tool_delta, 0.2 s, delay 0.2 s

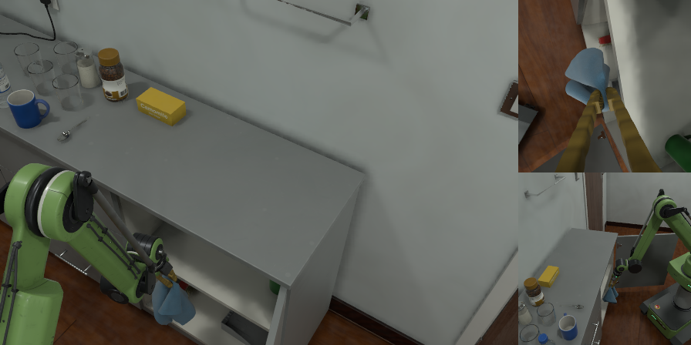R -227 1377 860, 15 96 23, 51 -28 82, 3. Camera 1893, 2 72 69, 100 -3 0

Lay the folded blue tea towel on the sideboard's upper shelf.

R500535546493500500502
